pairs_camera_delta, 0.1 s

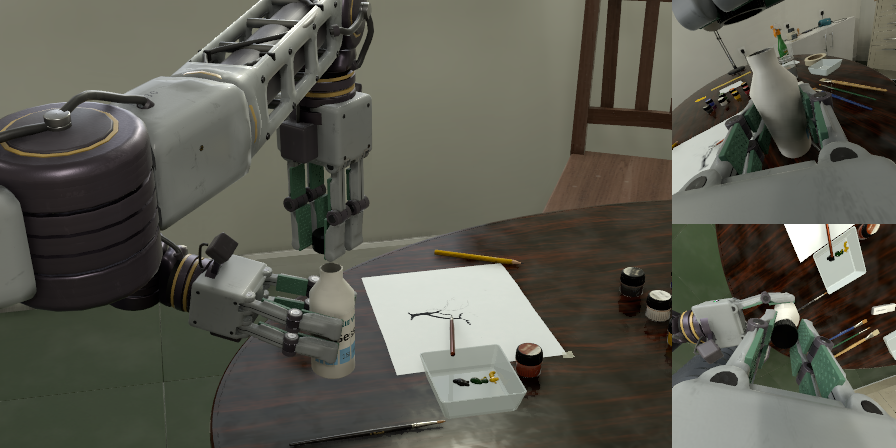R -9 7 1046, 2 90 44, 78 25 -57, 30. L -6 107 1094, 95 25 -17, -26 43 -86, 46. Camera 695, -2 -90 -44

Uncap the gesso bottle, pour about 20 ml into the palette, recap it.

R: position x=+0 y=-19 z=-9 rotation rx=-0.1 ry=+0.0 rz=+0.1 grip=-12 | L: position x=+0 y=+0 z=+0 grip=-11
